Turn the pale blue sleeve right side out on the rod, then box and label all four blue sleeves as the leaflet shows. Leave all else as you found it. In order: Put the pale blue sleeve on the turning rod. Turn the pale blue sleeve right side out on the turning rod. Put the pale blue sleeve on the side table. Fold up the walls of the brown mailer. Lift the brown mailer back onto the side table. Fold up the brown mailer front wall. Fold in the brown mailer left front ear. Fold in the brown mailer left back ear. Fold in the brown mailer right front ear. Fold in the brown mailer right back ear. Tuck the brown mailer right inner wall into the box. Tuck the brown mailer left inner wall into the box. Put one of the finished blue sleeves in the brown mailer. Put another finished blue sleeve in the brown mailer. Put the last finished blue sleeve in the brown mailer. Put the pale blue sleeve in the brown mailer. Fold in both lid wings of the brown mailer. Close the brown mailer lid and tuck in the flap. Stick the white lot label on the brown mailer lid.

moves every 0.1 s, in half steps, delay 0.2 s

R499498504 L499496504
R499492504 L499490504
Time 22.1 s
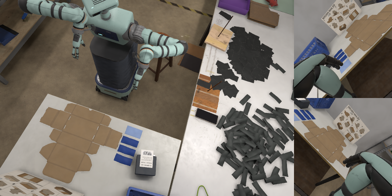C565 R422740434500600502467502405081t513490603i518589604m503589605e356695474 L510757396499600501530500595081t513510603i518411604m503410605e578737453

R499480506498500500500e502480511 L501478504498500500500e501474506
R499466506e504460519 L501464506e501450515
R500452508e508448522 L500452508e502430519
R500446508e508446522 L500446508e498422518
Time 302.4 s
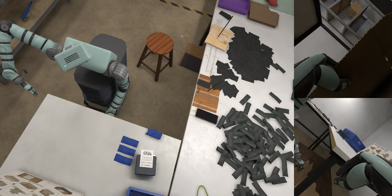C565 R331820398534590473569457442004t513531605i518547606m504548606e301744476 L424928360465586463558551563000t512467604i517457604m501458605e484857438

L536468532500496498500
L535468530500496498500
L535468530502496498500
L535466530502494500500
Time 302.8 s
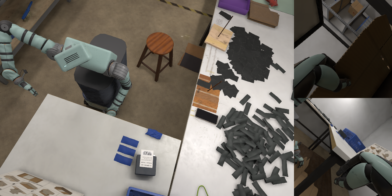C565 R331820398534590473569457442004t513531605i518547606m504548606e301744476 L430923366467587463557549565000t513467604i515457604m502459605e494854447

L533462529502492500500t502476488i502515492m503508495
L531458529502490498500
L526452530502486498500
L525446528502482498500
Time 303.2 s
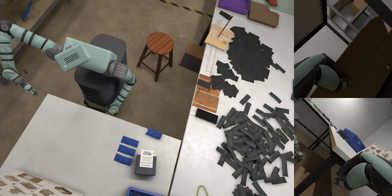C565 R331820398534590473569457442004t513531605i518547606m504548606e301744476 L438915373470588463554547570000t513467604i515456604m505459605e503849455

L523442525502480498500t500476488i500514493m498511494
L519440525502480498500
L517440524502480498500e498472547
L516446520500482498500i498513494m502511494e496476540
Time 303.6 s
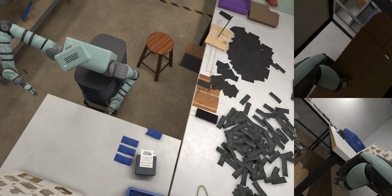C565 R331820398534590473569457442004t513531605i518547606m504548606e301744476 L443904379477590462545544577000t513467604i518456604m504458606e506843467

L510468510500490500500e493486523
Le494498507
Lt502477489i498515493
L500498502
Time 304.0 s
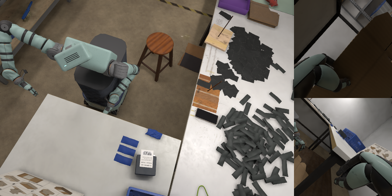C565 R331820398534590473569457442004t513531605i518547606m504548606e301744476 L446895382481590461537543582000t512466604i518456605m501458606e505839472

R502494502 L500494502
R502486502498500500500e498494500 L498486502498500502500e491494504
R503470503e495484503 L498474502e484482509
R503458505498500502500e492476510 L498460500e482468508
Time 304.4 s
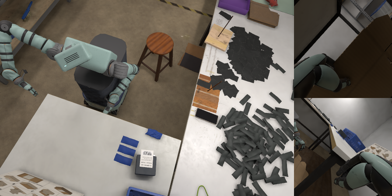C565 R331820398534590473569457442004t513531605i518547606m504548606e301743476 L446895382481590461537543582000t512466604i518456605m501458606e504838473

R503450505e489474514 L500450500498500500500e487462505
R501442504e490472516 L500444500e493460505
R502446502e490478516 L502448500e495460503
R502450500e488484518 L502452500e498460502
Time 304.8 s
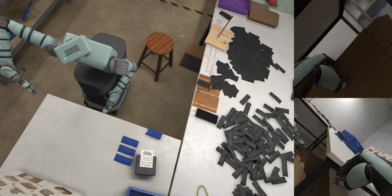C565 R332810398534590472570456443004t513531605i518547606m504548606e300736480 L445885382481589459537545581000t512466604i518456605m501458606e502830475

R502454502e488490518 L502454500e496460501
R502456502e488494520 L502456502e496460501
R502456502e488498518 L502458502e496460501
R502456502e490498518 L502458500e494460501
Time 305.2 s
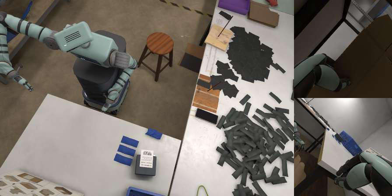C565 R332801398534590472570456443004t513531605i518547606m504548606e299733483 L445876382481589460537545581000t512466604i518456605m501458606e501823476

R502458500e493498515 L502460500e494460501
R500460502e496494511 L502458502e496460501
R502458500e498490510 L502458502t501477489i498515492m503512493e496460501
R504460501e498488508 L502462502e494460501
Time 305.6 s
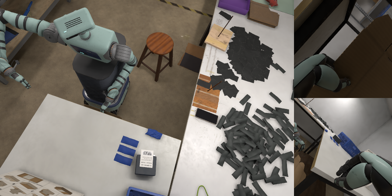C565 R331791398534590472569456443004t513531605i518547606m504548606e296731488 L445866382481589460537545581000t512466604i518456605m501458606e500812477

R502460500e499486504 L502460502e494460501
R502464500e502484502 L502462502502500500500e494460501
R502472500502500500500e502486500 L502472502e490462500
R502484500e500492498 L502484502e490474500
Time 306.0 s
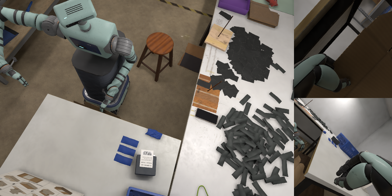C565 R331783398534590472569456443004t513531605i518547606m504548606e296727489 L445857382481590460537544582000t512467604i519457605m504457606e498803478

R502494500 L503494503e494490501
R502498500 L502498502502500498500e498500502
Le500502500
hold
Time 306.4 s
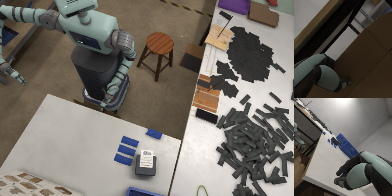C565 R331781398534590473569457443004t513531605i518547606m504548606e296727489 L445856383481590461537543582000t512467604i519457605m504457606e497800478

hold
B498500500
L502496500i498513493m500513492 B489500500
B475500500
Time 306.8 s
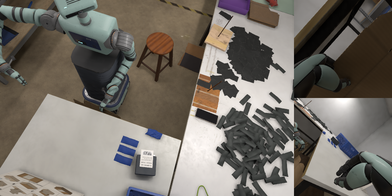C565 R331781398534590473569457443004t513531605i518547606m504548606e297726489 L445855383482590461537543582000t512467604i519457605m504457606e497800478

L503492507498500502500 B462500500
L504490509t502477489i501515492 B451500499
B445500499
B445500500
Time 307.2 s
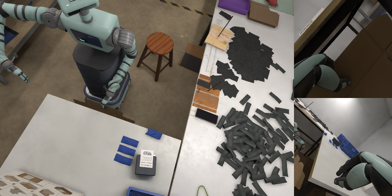C565 R335780409534590473569457443004t513531605i518547606m504548606e301726504 L449855395481590461537543582000t512466604i515456604m505458606e502799494

B449500500
B458500500
B471500500
B486500500
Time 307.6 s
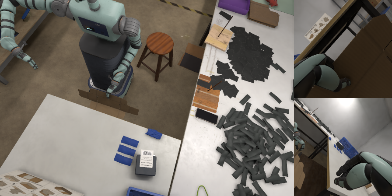C565 R342780432534590473569457443004t513531605i518547606m504548606e308727525 L456855417481590461537543582000t513467604i516456604m505458606e509800513

hold
hold
hold
hold
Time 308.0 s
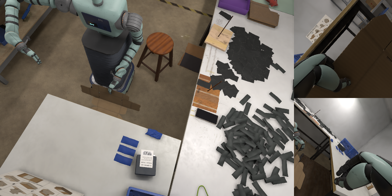C565 R344780438534590473569457443004t513531605i518547606m504548606e309727528 L458855422481590461537543582000t513467604i516456604m505458606e510800517

hold
hold
hold
hold
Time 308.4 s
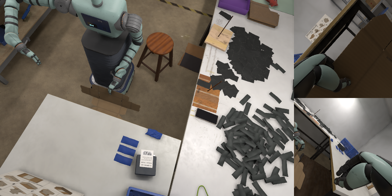C565 R344780437534590473569457443004t513531605i518547606m504548606e309726528 L458855422481590461537543582000t513467604i516456604m505458606e510800517

hold
Li500514493m500513491
Le512502492
Le531502480
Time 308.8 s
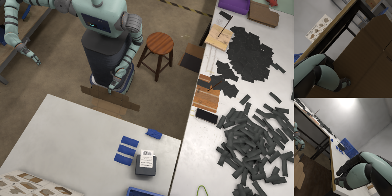C565 R344780437534590473569457443004t513531605i518547606m504548606e309726528 L458855422481590461537543582000t513467604i516456604m505458606e510800517

L502498500t501477489i498513494m501511493e543502470
Le549500463
Li497511495e557498453
Li495507497m500514492e564496438
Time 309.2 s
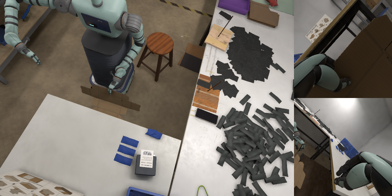C565 R344780437534590473569457443004t513531605i518547606m504548606e309726528 L458855422481590461537543582000t513467604i522457605m504458605e518800512

Lm500516490e565492424
Li496510495e562488411
L500496500t503478490i497512494e556482399
Li498514493m501513492e546478391
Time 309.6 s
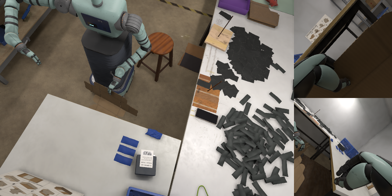C565 R344780437534590473569457443004t513531605i518547606m504548606e309726528 L458855422482590461537543582000t512466604i519456605m504457606e532798496

Li500515492e532472388
Le520470388
Le505468389
Le492466392
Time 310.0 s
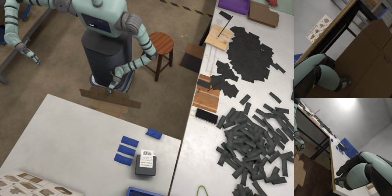C565 R344780437534590473569457443004t513531605i518547606m504548606e309726528 L458855422481590460537544582000t513467604i517456605m503459605e540792472

Lt501478489i501517492m501510494e481464396
L495476495511500496500e484462411
L484440488525498489500e496458432
L474418486533498487500e498458442
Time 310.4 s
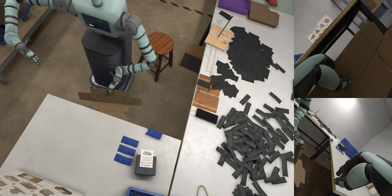C565 R344780437534590473569457443004t513531605i518547606m504548606e309726528 L458855422481590461537543582000t514466604i516455605m504459605e538785451

L472410488536498485500e493460447
L472410488538498486500e485462446
L471410484538500486500t499478490i500516492e476460442
L469410483536500485500e466460440
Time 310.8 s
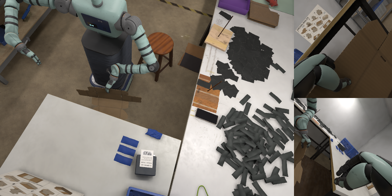C565 R344780437534590473569457443004t513531605i518547606m504548606e309726528 L455841419491597480538522590000t514466604i516455605m504459605e537778442

L469408483535500487500e460454438
L472406488533500489500e457450442
L475402495529500490500e456446446
L475396501520500492500
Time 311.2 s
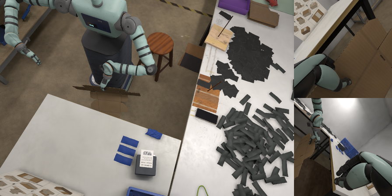C565 R344780437534590473569457443004t513531605i518547606m504548606e309726528 L449820415503600509538491592000t514466604i517456605m504459605e529765426

L477390503513500495500
L481388504509498498500
L485388505
L486386507502500502500t498477489i500515493
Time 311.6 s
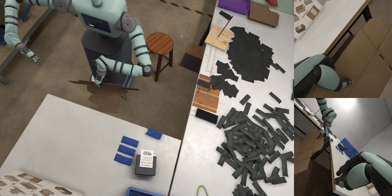C565 R344780437534590473569457443004t513531605i518547606m504548606e309726528 L444798415508597521536477591000t514467604i517456605m504459605e522751417

L489386506
L489384504500500500500
L489384504i501516492e482416488
L487386505500500502500e481422494
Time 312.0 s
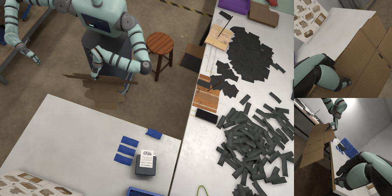C565 R344780437534590473569457443004t513531605i518547606m504548606e309726528 L442774415507597521535478591000t513467604i515456605m504459605e519731411

L486388507497500503500e482418500
L490390510493500505500e487422505
L490390510484500507500e488426510
L490392510476498509500e485428513
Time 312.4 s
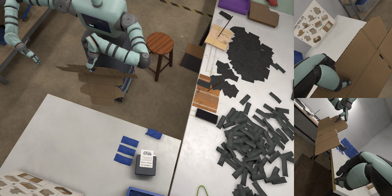C565 R344780437534590473569457443004t513531605i518547606m504548606e309726528 L440753415507598519534480592000t513467604i516456605m504459605e516717411

L489396512471498510500e486430519
L492410510467498511500e486446516
L492428507465498513500e491458514
L493450503465500513500e494472511
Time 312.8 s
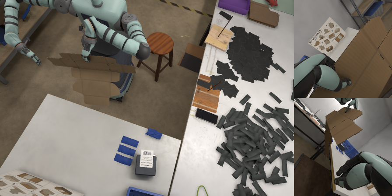C565 R344780437534590473569457443004t513531605i518547606m504548606e309726528 L436728417499600499534501594000t513467604i516456605m504459605e513698415

L495468497465500513500t497477489e495490503
L493486494465498513500e491502496
L491496494465498513500e485508493
L491498494465500513500
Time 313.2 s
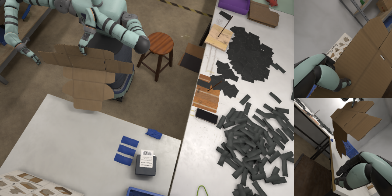C565 R344780437534590473569457443004t513531605i518547606m504548606e309726528 L434719416491597476532526591000t513467604i516456605m504459605e512694417

L493498494465500513500
L497498495474500509500
L500498500487500503500
hold
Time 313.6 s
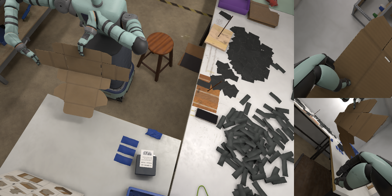C565 R344780437534590473569457443004t513531605i518547606m504548606e309726528 L431718413482584449527554580000t512467604i516456605m504458605e509695416

hold
hold
hold
hold
